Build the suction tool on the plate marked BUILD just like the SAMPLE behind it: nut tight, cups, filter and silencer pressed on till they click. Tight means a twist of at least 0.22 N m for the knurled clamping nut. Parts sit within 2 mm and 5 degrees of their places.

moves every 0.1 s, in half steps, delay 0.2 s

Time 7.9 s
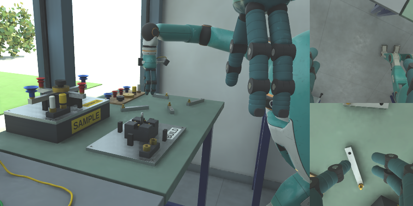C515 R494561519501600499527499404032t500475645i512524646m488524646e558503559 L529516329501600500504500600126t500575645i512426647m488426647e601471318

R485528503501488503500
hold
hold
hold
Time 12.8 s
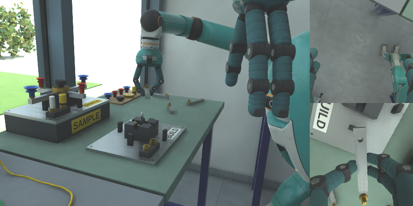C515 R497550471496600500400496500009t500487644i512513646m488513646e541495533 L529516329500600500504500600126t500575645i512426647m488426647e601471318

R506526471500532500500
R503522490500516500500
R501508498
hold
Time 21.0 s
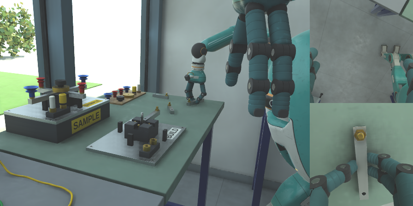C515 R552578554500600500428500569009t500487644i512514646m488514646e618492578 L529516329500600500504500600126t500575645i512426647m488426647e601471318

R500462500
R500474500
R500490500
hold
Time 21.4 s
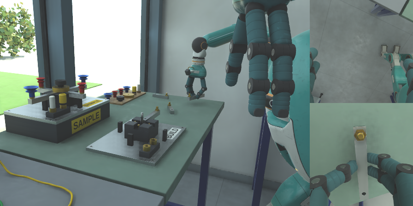C515 R552571554500600500428500569009t500487644i512514646m488514646e621492578 L529516329500600500504500600126t500575645i512426647m488426647e601471318

hold
R493480487
R485462472500498500500
R474460446502496501500
R461468422502494501500
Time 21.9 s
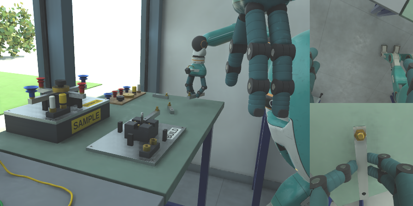C515 R552569554500600500428500569009t500487644i512514646m488514646e620492578 L529516329500600500504500600126t500575645i512426647m488426647e601471318

R451474403500492500500
R446480394500492500500
R445484389500492500500
R443486388500492500500e373504467
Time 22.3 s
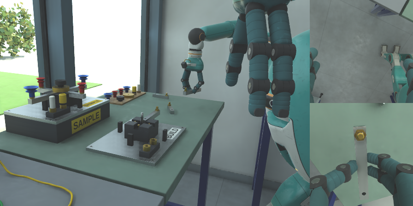C515 R544562538499600501425499566009t500487644i512514646m488514646e607493579 L529516329500600500504500600126t500575645i512426647m488426647e601471318

R441488387500490500500e373502453
R443488388499490502500e382500442
R445488389499490502500e391498433
R443486388501492503500
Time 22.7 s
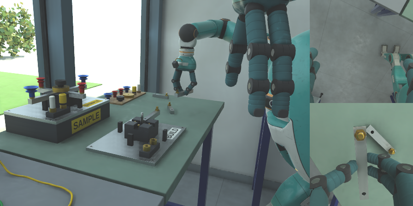C515 R532559514499600501421499561009t500487644i512514646m488514646e579494572 L529516329501600500504500600126t500575645i512426647m488426647e601471318

R443488388501492503500
R443488388499490502500
R443488388499490502500
R443486388499490502500e434496397
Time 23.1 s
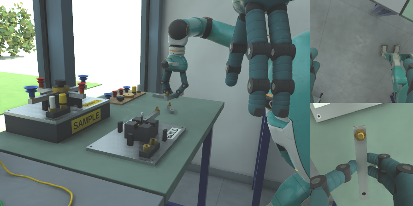C515 R519556490498600502417497556009t500487644i512514646m488514646e556494555 L529516329500600500504500600126t500575645i512426647m488426647e601471318

R443486388499490502500e444494390
R443486388499490502500e451498385
R445490389501490503500t500529483m500474487e463502384
R443488388501492503500e474500379
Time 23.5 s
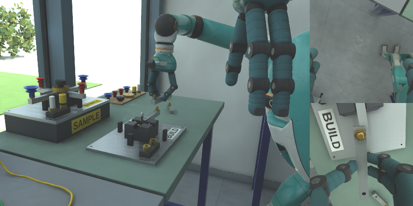C515 R507554465498600502413497550009t500487644i512514646m488514646e541494532 L529516329500600500504500600126t500575645i512426647m488426647e601471318

R444496390499492502500
R443502392499492502500
R450520405499492502500
R460536424500494504500
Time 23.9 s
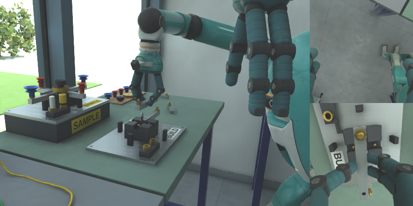C515 R495552441497600502410497544009t500487644i512514646m488514646e534495505 L529516329500600500504500600126t500575645i512426647m488426647e601471318

R474548455500496504500
R487548482
R494530499
hold
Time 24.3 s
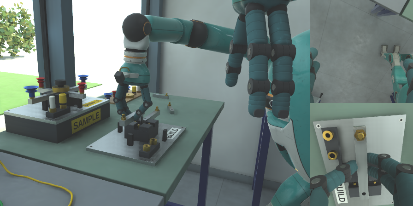C515 R487558424496600502408496540009t500487644i512514646m488514646e535502483 L529516329501600500504500600126t500575645i512426647m488426647e601471318

R499500502
R500500500
hold
R499502502
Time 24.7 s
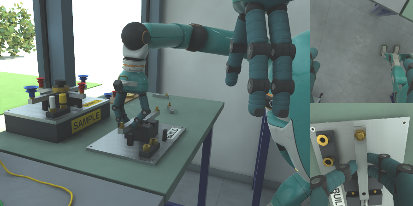C515 R486562424496600502408495539009t500487644i512514646m488514646e534504482 L529516329500600500504500600126t500575645i512426647m488426647e601471318

R499504502500498500500
R499508502
R500510500
R500510500
R500510500
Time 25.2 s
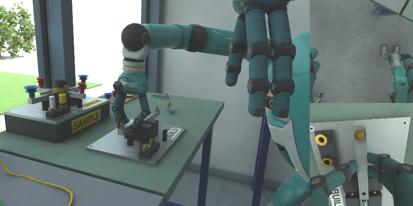C515 R486563424496600502408495539009t500487644i512514646m488514646e534504483 L529516329500600500504500600126t500575645i512426647m488426647e601471318

R502510501
R502512501
R500512500
R500510500
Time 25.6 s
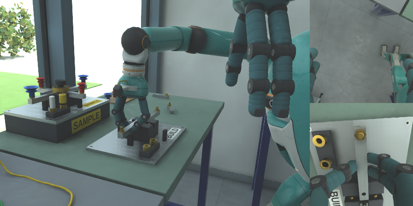C515 R486565424495600502408495539009t500487644i512514646m488514646e534506483 L529516329500600500504500600126t500575645i512426647m488426647e601471318

hold
R500502500
hold
hold
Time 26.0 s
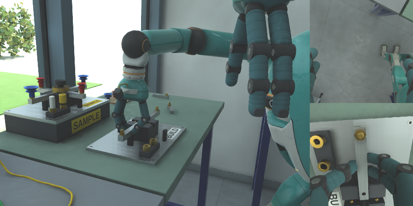C515 R486568424495600502408495539009t500487644i512514646m488514646e534507483 L529516329500600500504500600126t500575645i512426647m488426647e601471318

Rt500515493i500486494m500486494
Rt500499500i500499500m500499500
Rt500498500i500501500m500501500
Rt500498500i500503500m500503500
Rt500498500i500503500m500503500
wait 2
R500500500t500499500i500501500
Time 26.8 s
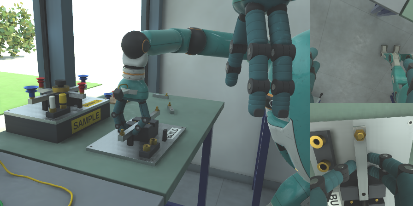C515 R486568424496600502408495539016t500484645i512516647m488517646e534507483 L529516329500600500504500600126t500575645i512426647m488426647e601471318

R500486500t500495500i500504500m500504500
R501462503e502474501
R508446520500496500500t500493500i500506500m500506500e500460527
R518442552500492500500
R529454584498488499500
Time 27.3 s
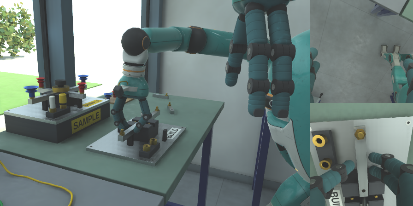C515 R486566424496600502408495539021t500481645i512519647m488519647e534504483 L529516329500600500504500600126t500575645i512426647m488426647e601471318

R537474609499484497500
R542494620499482497500e510486635
R545504624501482498500
R545508624502482496500
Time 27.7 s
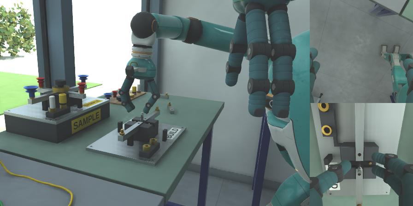C515 R492555440495600501405495531032t500475645i512524647m488524647e533498504 L529516329500600500504500600126t500575645i512426647m488426647e601471318

R545512622500482496500
R543512623500480496500e552502619
R543512623502480496500e560498607
R545512622502480496500e569500603
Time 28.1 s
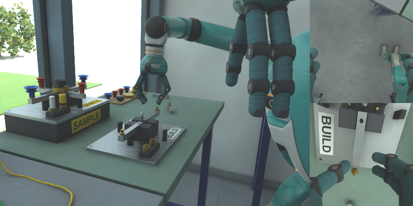C515 R501556467497600500402497518032t500475645i512524647m488524647e540497532 L529516329500600501504499600126t500575645i512426647m488426647e601471318

R545508619499482497500e577500595
R544512621499482497500
R543512623501482498500
R538514614502484496500
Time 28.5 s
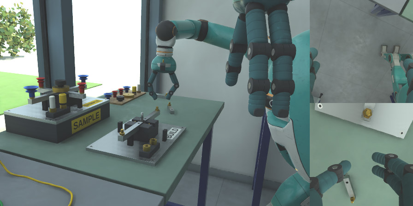C515 R511558493498600500400498503032t500475645i512524647m488524647e555497555 L529516329500600500504499600126t500575645i512426647m488426647e601471318

R536520601502486496500
R527530579501490498500
R517540547500494500500
R507534522
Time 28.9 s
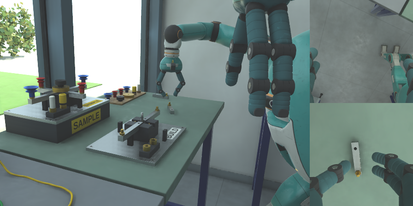C515 R519562517500600499400500491032t500475645i512524647m488524647e574498570 L529516329500600500504500600126t500575645i512426647m488426647e601471318

R503516508503498499500
R499504502
hold
hold
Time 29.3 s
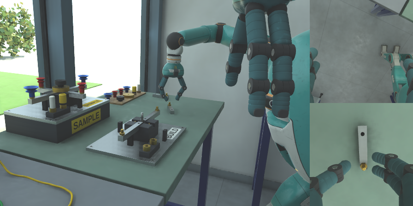C515 R522568524500600500401500488032t500475645i512524647m488524647e579499573 L529516329500600500504500600126t500575645i512426647m488426647e601471318

R497524496500502500500t500501500i500498500m500498500
R494548495500504500500t500508498i500493498m500493498
R496554495t500502499i500497499m500498499e485512495
R496540498t500509498i500492498m500493498
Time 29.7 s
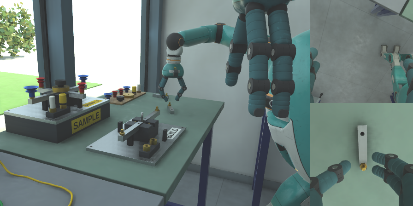C515 R522570524500600500401500488032t500475645i512524647m488524647e578500572 L529516329500600500504500600126t500575645i512426647m488426647e601471318

R500522500t500498502i500502501m500501501
Ri500502501
hold
Rt500503501i500497501m500497501
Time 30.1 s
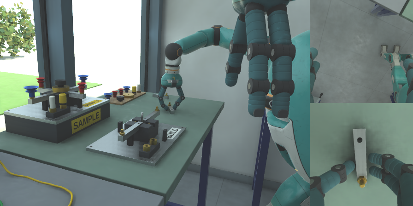C515 R521579523500600500401500489019t500482644i512518645m488518645e575502572 L529516329500600500504500600126t500575645i512426647m488426647e601471318

Rt500505500m500496500
Rt500506500i500495500m500495500
Rt500506500i500494500m500495500
Rt500506500i500494500m500495500
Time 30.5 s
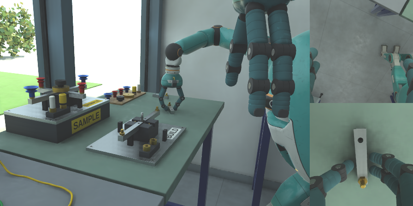C515 R521579523500600500401500489021t500481646i512519647m488518647e576502572 L529516329500600500504500600126t500575645i512426647m488426647e601471318

Rt500503500i500494500m500495500
Rt500507497i500495498m500495498
Rt500519490i500485493m500486494
Rt500530482i500477488m500478489
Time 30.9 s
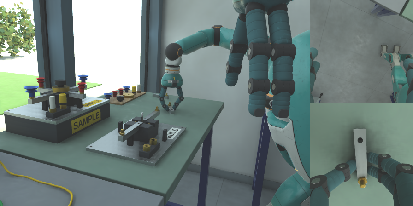C515 R521578523500600500401500489013t500485647i512515648m488515647e576502572 L529516329500600500504500600126t500575645i512426647m488426647e601471318

Rt500532480i500475487m500476487
R500498500i500474487m500475487
R500490500
R500478500
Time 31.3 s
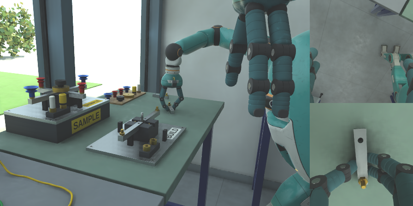C515 R521579523500600500401500489010t500487645i512514647m488514646e576502572 L529516329500600500504500600126t500575645i512426647m488426647e601471318

R500466500t500530482
R500462500
R500474500
R500490500
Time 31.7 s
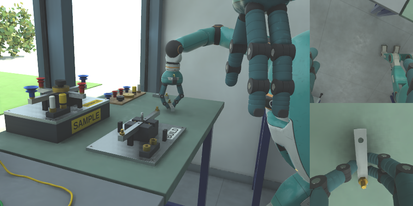C515 R521575523500600500401500489009t500487645i512514647m488514646e576501572 L529516329500600500504500600126t500575645i512426647m488426647e601471318

hold
hold
R494482490500496500500
R485462477499488502500
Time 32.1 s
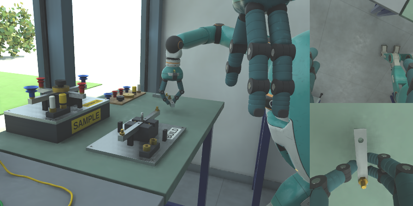C515 R521571523500600500401500489009t500487645i512514647m488514646e577500572 L529516329500600500504500600126t500575645i512426647m488426647e601471318

R474456455499480502500
R463462432500474500500
R451466412500466500500e424496447
R444472402499462502500e420494437
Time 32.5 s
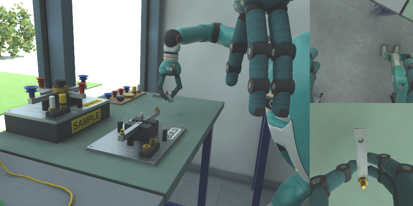C515 R517564516499600500402499479009t500487645i512514647m488514646e573499570 L529516329500600500504500600126t500575645i512426647m488426647e601471318

R442476398498458504500
R442480398497456501500
R441478396497456501500
R443480397498456504500
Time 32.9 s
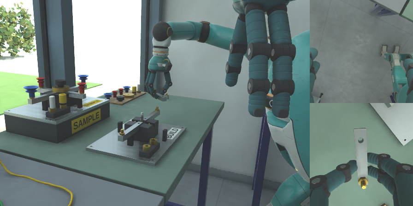C515 R507559498498600499411498455009t500487645i512514647m488514646e556498556 L529516329501600500504500600126t500575645i512426647m488426647e601471318

R441480396498456504500e445496405
R440482398496458503500
R441486396496458503500
R442496398498460504500
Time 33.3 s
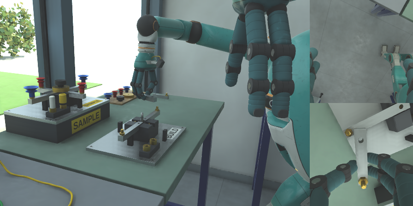C515 R492554473499600497433497426009t500487645i512514647m488514646e542499537 L529516329501600500504500600126t500575645i512426647m488426647e601471318

R449514411498466504500
R459532430497474501500
R475544460499482502500
R488544485499490502500
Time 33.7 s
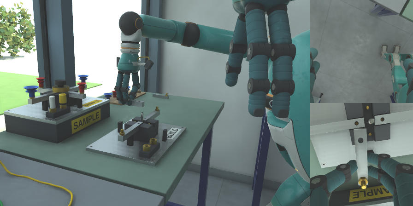C515 R481555453499600495456495411009t500487645i512514647m488514646e534501513 L529516329500600500504500600126t500575645i512426647m488426647e601471318

R496528498
R500510500
hold
hold
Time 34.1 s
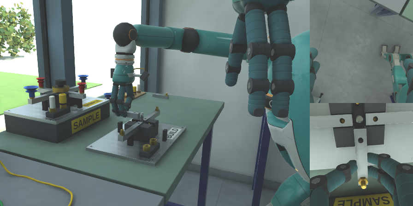C515 R479562449499600494462494408009t500487645i512514647m488514646e532507506 L529516330500600500504500600126t500575645i512426647m488426647e601471318

R500504500e500494500
R500508500
R500508500
R500510500
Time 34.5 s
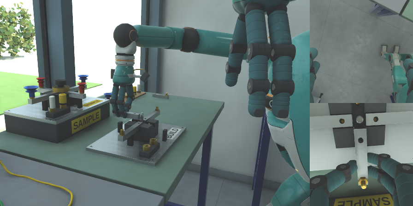C515 R479563449499600494461494408009t500487645i512514647m488514646e532506506 L529516329500600500504500600126t500575645i512426647m488426647e601471318

R500510500t500530483i500473486m500474487
R500510500
R501510498
R501512498
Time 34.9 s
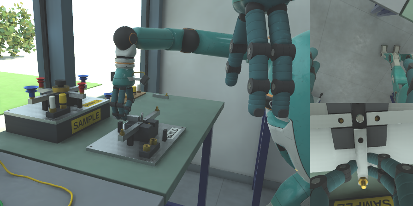C515 R479565449499600494461494408009t500487645i512514647m488514646e532507506 L529516329500600500504500600126t500575645i512426647m488426647e601471318

R500512500
R500510500
R500506500
hold
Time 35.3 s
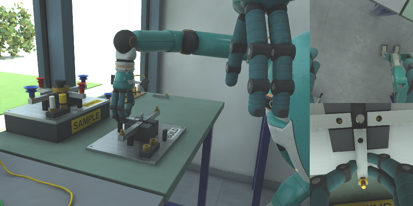C515 R479568449499600494461494408009t500487645i512514647m488514646e532508506 L529516329500600500504500600126t500575645i512426647m488426647e601471318

hold
Rt500523488i500479490m500480491
Rt500508497i500493498m500493498
Rt500499500i500501500m500501500
Rt500498500i500502500m500502500
Rt500497500i500503500m500503500
Rt500497500i500503500m500503500
hold
